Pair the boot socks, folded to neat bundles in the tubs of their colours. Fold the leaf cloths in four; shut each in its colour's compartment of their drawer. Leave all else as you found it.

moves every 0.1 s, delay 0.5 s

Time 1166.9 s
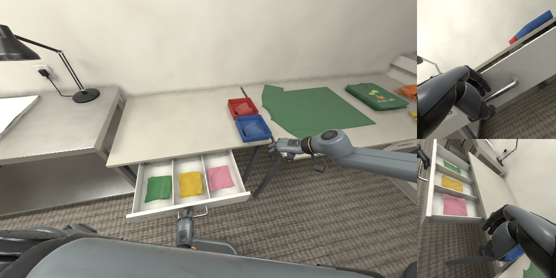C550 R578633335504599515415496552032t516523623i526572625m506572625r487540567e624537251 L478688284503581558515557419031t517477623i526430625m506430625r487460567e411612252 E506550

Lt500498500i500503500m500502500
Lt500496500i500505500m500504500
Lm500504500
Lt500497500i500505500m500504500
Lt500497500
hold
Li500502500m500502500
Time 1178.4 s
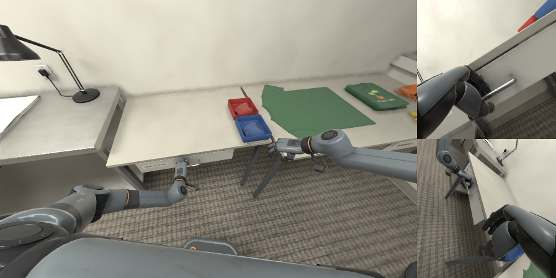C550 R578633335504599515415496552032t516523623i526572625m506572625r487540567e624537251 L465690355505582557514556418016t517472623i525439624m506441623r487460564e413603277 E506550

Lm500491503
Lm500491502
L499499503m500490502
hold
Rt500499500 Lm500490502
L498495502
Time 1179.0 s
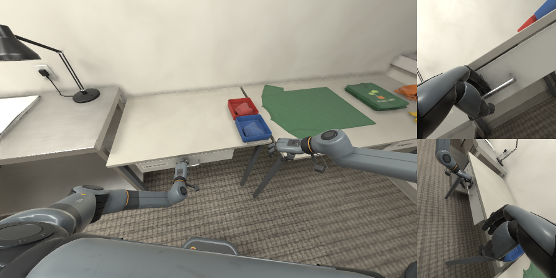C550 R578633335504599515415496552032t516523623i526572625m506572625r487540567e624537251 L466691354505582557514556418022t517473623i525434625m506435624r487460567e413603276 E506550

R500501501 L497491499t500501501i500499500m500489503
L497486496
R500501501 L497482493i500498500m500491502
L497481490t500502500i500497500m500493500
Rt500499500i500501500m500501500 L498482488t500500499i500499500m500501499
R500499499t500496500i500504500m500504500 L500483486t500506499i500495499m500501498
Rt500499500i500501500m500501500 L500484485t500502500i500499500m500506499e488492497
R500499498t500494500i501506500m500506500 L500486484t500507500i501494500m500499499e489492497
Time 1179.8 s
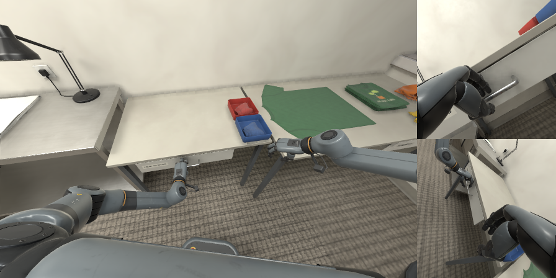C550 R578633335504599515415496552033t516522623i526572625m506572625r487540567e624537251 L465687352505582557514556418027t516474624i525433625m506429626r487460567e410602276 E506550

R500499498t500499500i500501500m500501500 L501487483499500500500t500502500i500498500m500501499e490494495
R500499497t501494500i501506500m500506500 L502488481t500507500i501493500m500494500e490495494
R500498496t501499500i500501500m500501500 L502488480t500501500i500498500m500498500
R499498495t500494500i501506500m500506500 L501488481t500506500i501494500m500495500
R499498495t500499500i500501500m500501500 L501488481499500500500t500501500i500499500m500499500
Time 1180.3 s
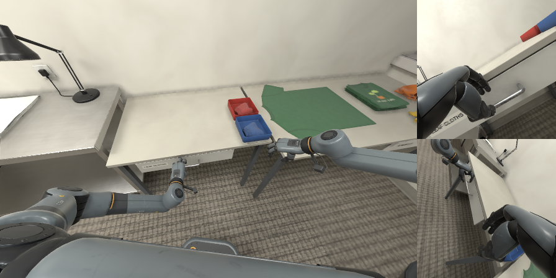C550 R578633335504599515415496552038t516520623i526574625m506574625r487540567e624537251 L464678346505582557514556418034t516478623i526429624m506426625r487460567e401597273 E506550

R500499495t500494500i501505500m500505500 L500489481t500506500i501495500m500495500
R500499495t500499500i500500499m500501500 L500488481499500500500t501501500i500499500m500499500
R499499495t500494500i501505500m500505500 L499488482498500500500t501506500i501495500m500494500
R499498495t500498500i500501500m500501500 L498488482t500501500i500499500m500499500
R500498495t500494500i501506500m500505500 L497488483498500500500t500506500i501495500m500495500e491491496
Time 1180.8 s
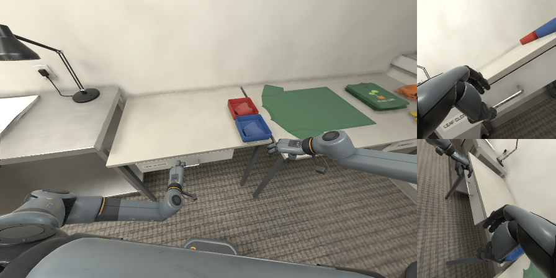C550 R578632333504599515415496552048t517515623i526579625m506579625r487540567e625536249 L465671336505583556514555418044t516483623i526423625m506423625r487460567e396594270 E506550

R500498494t500498500i500501500m500501500 L497488482t500501500i500499500m500499500e491490496
R499498494t500495500i501506500m500505500 L497489483499500500500t500506500i501494500m500494500
R499498495t500497500i500501500m500501500 L497491485499500500500t500502500i500499500m500499500
R500498496t500495500i500505500m500506500 L498493488499500499500t500506500i501494500m500495500
R500499497t500491500i501509500m500510500 L497494491499500499500t500510500i501491500m500491500
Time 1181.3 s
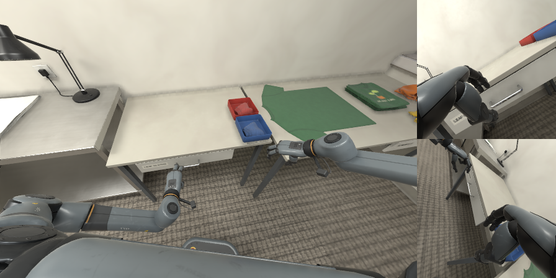C550 R578632330504599515415496552059t517509623i527584625m506584625r487540567e625535247 L465664326505584554514553416055t517489624i527418625m506417625r487460567e391591266 E506550

Rt500486500i501511501m500515500 L498496494t500514500i501486500m500485500
Rt500486499i501514499m500514500 Lt500516498i501488499m500483500
Li501493499
Li501494499
hold
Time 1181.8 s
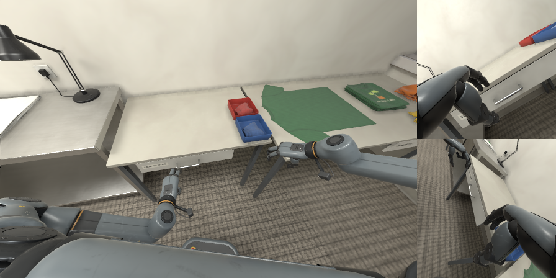C550 R578631328504599515415496552068t517504623i527589625m506589625r487540567e625534245 L463659317505586551514550415064t517494624i527413625m506413625r487460567e387587263 E506550

hold
hold
hold
hold
hold
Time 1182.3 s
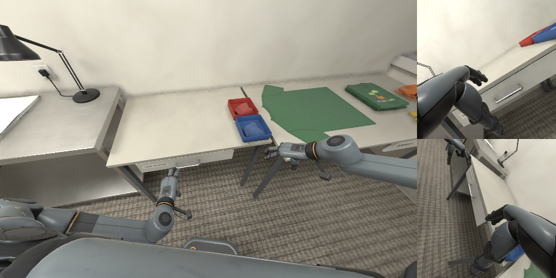C550 R578631327504599515415496552096t516487622i529604624m506606625r487540567e625534244 L463658315506586551514550414096t517512622i529396624m506393625r487460567e386586262 E506550

hold
hold
hold
hold
hold
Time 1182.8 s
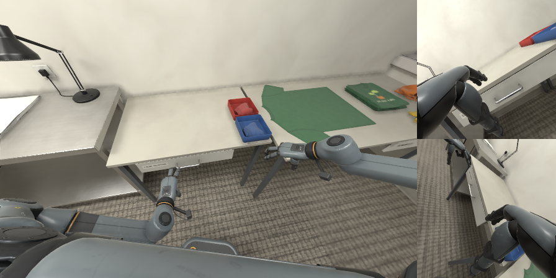C550 R578631327504599515415496552096t516487622i529604624m506606625r487540567e625534244 L463658316506586551514550414096t517513622i529394623m506393625r487460567e386586262 E506550

hold
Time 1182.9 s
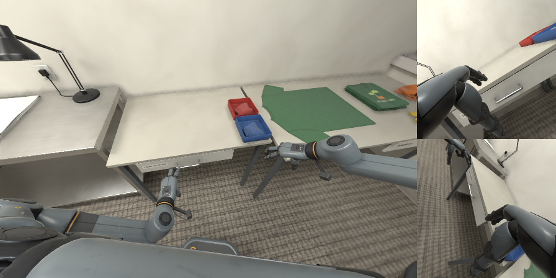C550 R578631327504599515415496552096t516487622i529604624m506606625r487540567e625534244 L463658316506586551514550414096t517513622i529394623m506393625r487460567e386586262 E506550

hold
hold
hold
hold
hold
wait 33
done
